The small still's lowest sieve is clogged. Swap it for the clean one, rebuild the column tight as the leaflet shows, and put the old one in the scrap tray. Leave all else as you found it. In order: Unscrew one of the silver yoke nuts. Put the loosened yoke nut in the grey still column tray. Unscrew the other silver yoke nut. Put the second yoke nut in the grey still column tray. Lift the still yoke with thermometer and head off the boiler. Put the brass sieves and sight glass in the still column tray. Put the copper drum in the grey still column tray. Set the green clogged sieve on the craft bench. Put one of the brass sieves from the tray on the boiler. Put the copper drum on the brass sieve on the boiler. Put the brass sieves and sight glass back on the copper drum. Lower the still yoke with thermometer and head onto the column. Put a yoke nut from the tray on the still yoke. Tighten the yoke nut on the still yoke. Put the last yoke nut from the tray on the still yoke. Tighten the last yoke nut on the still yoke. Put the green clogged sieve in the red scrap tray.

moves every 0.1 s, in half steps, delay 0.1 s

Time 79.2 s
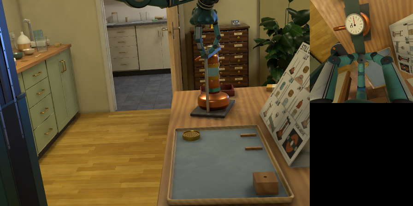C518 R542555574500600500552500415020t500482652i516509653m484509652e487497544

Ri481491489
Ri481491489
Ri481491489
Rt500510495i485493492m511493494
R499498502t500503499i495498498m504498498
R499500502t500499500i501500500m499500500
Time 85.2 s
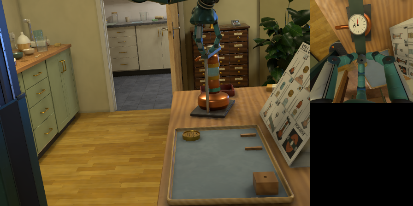C518 R542555575500600500540500408027t500479653i520511652m481511652e486500543

R498502499500578500500i503502500m494503500
R498500499500586500500t500496500
R498500499500586500500m498501500
R499500502500588500500
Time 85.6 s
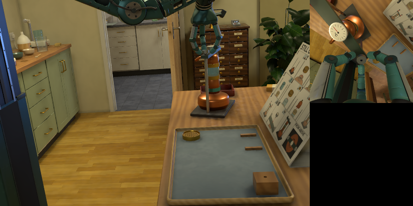C518 R542555574500600500488500401036t500474653i522513652m477514652e478516542

R499502502500588500500
R500500500500586500500
R500500500500584500500
R498500499500570500500
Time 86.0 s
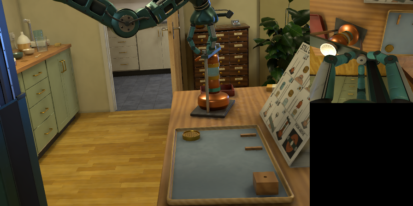C518 R542555575500600500433500426036t500474653i522513652m477513652e472523544

R498500499498552499500
R500500500498528499500
hold
R500502500500500500500
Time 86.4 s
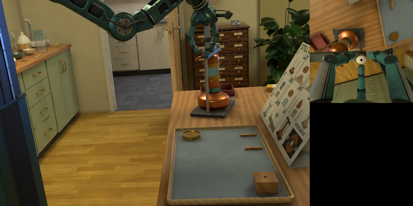C518 R542555574500600500417500445036t500474653i522513652m477513652e470525545

R500500500
Rt500503499i498499500m501499500
Rt500506499i496498500m503498500
Rt500505500
